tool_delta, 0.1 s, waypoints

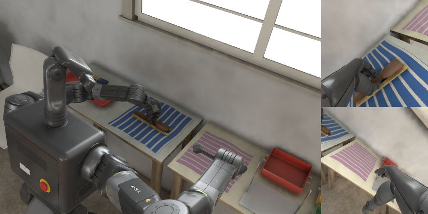R 277 817 611, 0 100 0, 58 0 82, 96, tips 15 -12 123, 21 106 124, 4 106 125, -13 107 122, -28 104 102. L 28 946 1041, 0 100 0, -68 0 -73, 11, tips 15 -31 124, 21 -58 125, 4 -56 125, -12 -55 122, -28 -53 110. Base. Camera 1757, 4 64 77, 100 -7 0

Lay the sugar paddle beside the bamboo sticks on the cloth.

R500500500 L501500504500500500489t498483494i500510496m500507496r500502499l500500500 B500500499
